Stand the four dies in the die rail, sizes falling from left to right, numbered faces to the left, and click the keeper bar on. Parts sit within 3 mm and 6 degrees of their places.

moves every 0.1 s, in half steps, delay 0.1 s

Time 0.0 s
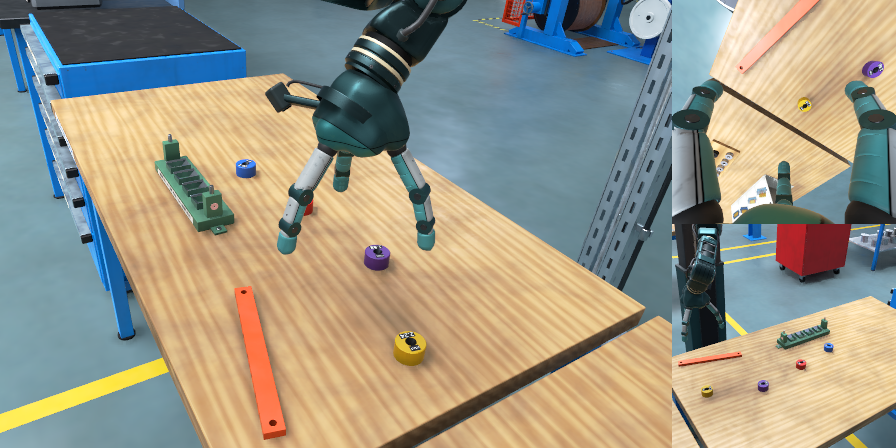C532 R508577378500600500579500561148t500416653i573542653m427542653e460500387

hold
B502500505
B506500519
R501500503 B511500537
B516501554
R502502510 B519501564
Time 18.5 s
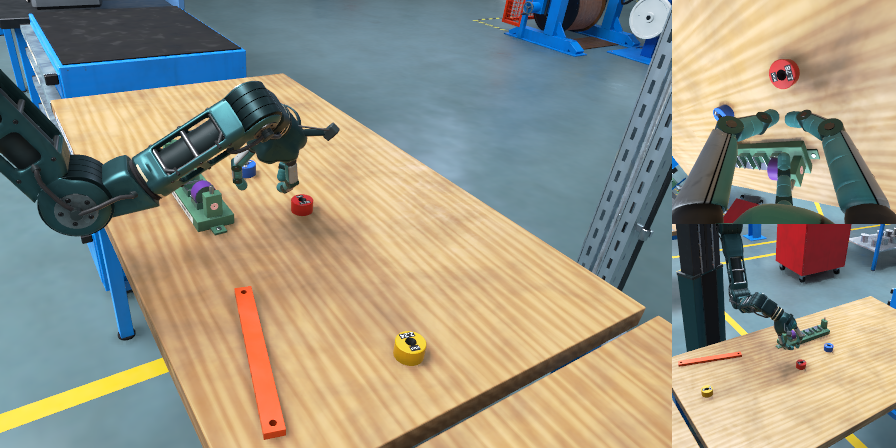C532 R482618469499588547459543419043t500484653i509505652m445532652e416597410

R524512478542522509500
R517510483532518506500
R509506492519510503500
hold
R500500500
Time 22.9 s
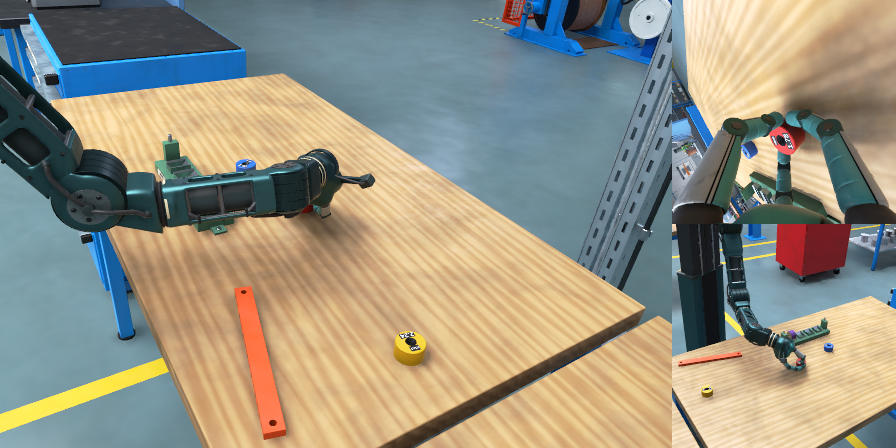C532 R497627478502576566449557436030t500490652i510506654m458524653e423592412

R450442526450482485500i499499497
R440460531439480483500i496498496
R431474533433480481500t500503498i493496495
R428478531431482479500t500505497i491495496
R422480529431484477500
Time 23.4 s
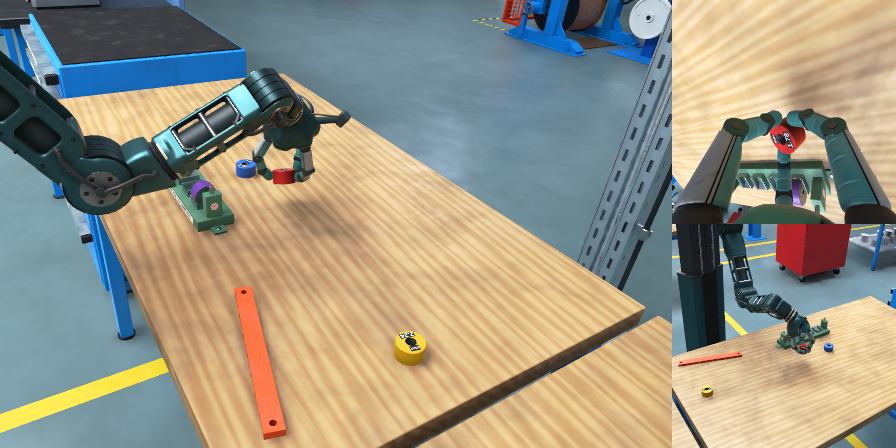C532 R483616484508597523468524409031t500489653i511506652m459524653e420590425

R417480528431484477500
R410482524431484477500
R405484520431486477500
R398488514431486474500
R397492508431486474500
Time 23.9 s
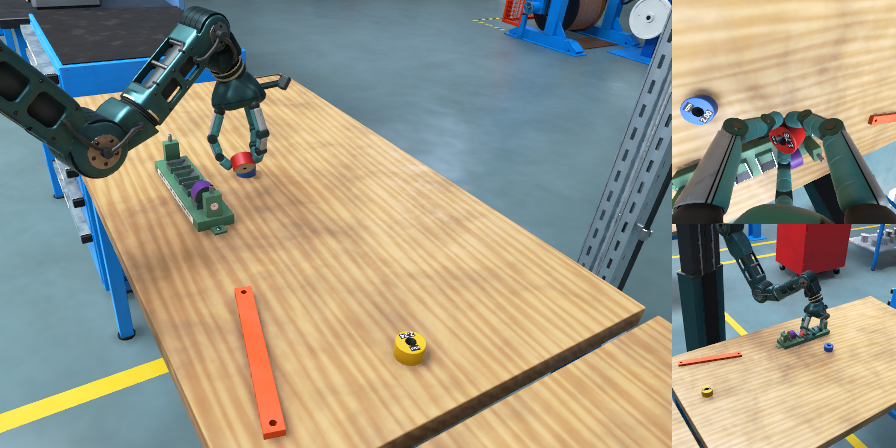C532 R462612488529590467479472406030t500489652i509505652m458524654e407587444

R402506499437488476500
R414520494448490478500
R445536494467494486500
R478544498484498494500
R497532500
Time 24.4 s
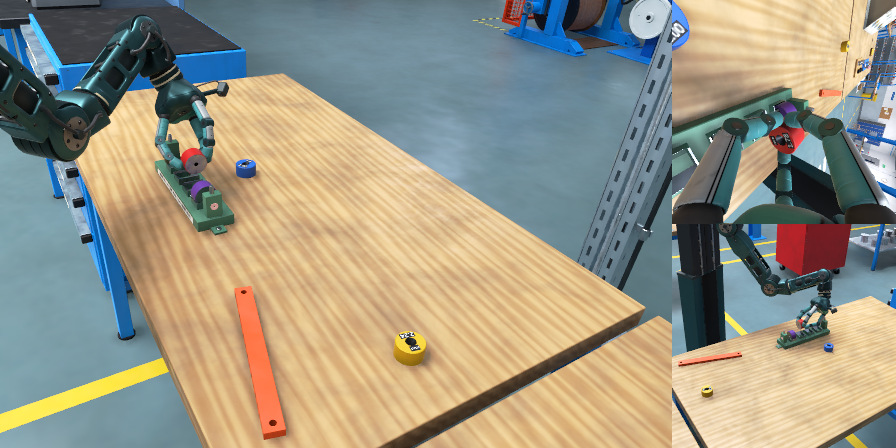C532 R442616487547562437478439424030t500490652i509505652m458524653e394588449

hold
hold
R500498500
hold
hold
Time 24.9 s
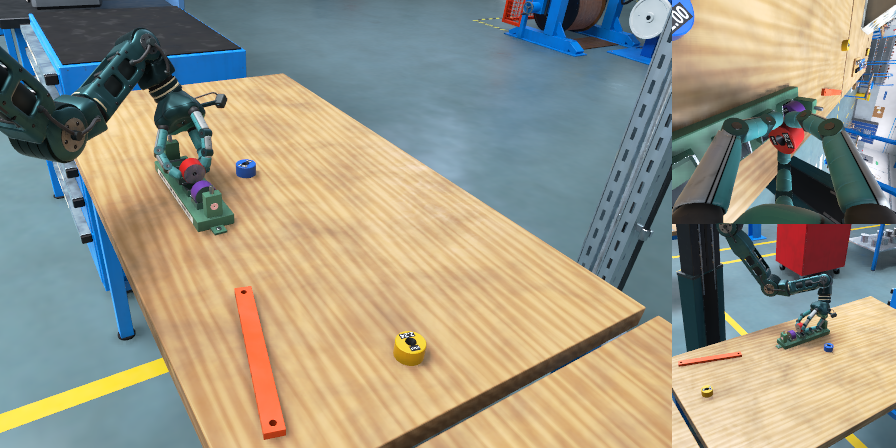C532 R442619487547561436478438425030t500490652i509505652m458524653e394588449

hold
hold
hold
R501498498
hold
hold
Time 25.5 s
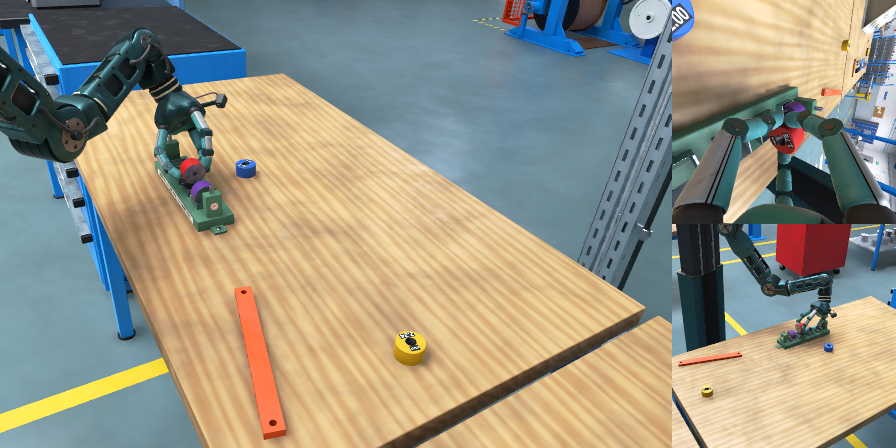C532 R443619487547561436478438424030t500490652i509505652m458524653e394588449

hold
hold
R499502502
R500506503498500499500
R502510501497498497500
R502510501
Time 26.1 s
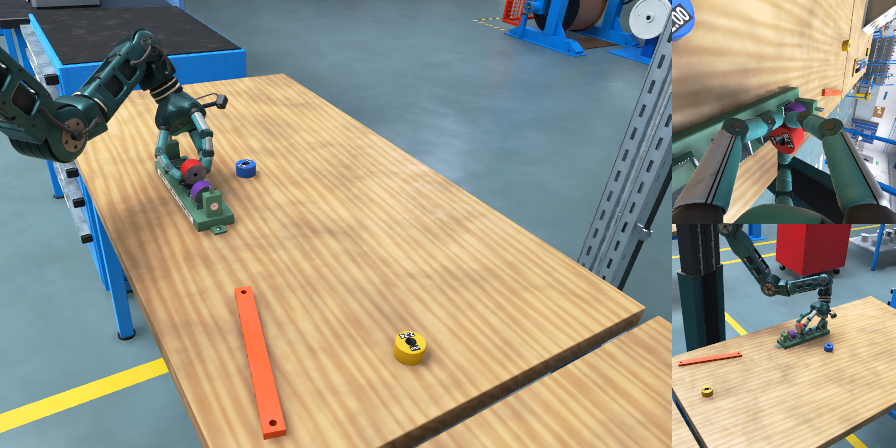C532 R443620487548561436478438425030t500490652i509505652m458524653e394588449

R500510500
R500510500
R500512500
R500512500
R500510500
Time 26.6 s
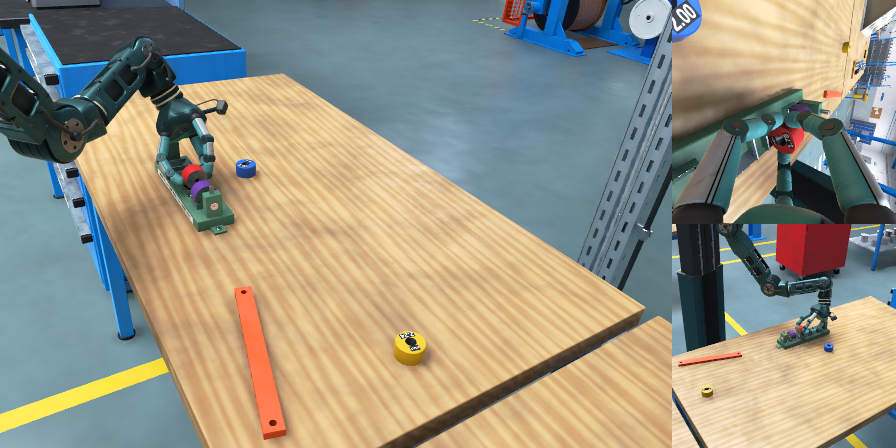C532 R443623487548560436478437425029t500490652i509505652m458524653e393588448

R500510500
hold
hold
Rt500498500i500500501m507496499
Rt500490499m485509499
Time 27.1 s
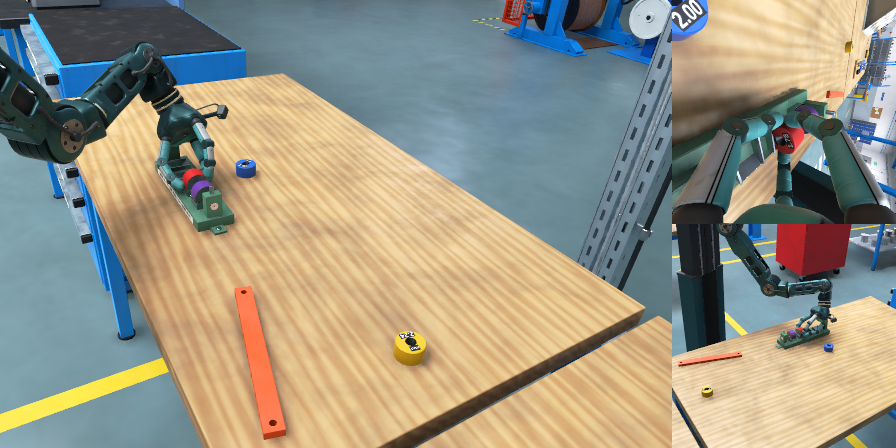C532 R443625488548560436478437425030t500490652i509505652m458524653e393589448

Rt500492498i500500502
Rt500493499m485509499
Rt500500501i499500500m494504500
Rt500502501i499499498m501500500
Rt500503501m504498501
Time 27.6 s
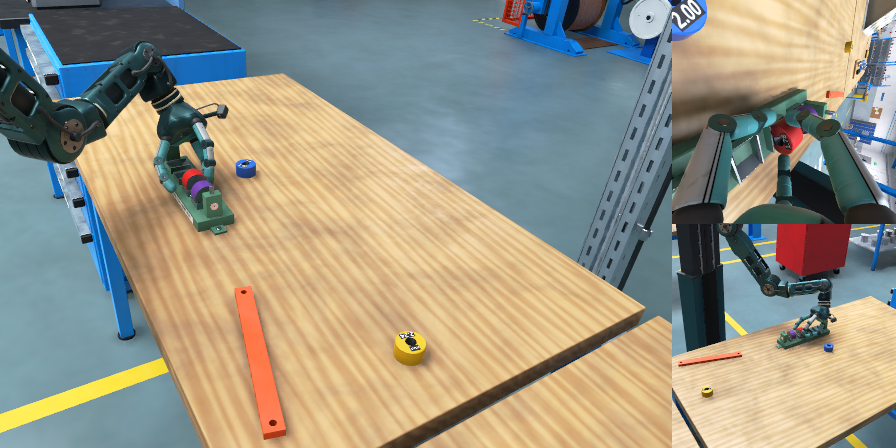C532 R443624487548560436478437425048t500481652i509505654m442534653e393589448

Ri500500498
Rt500501500i499500497
Rt500501500
Ri499499499
Ri499500502
Ri496498501
R500496500i495497500
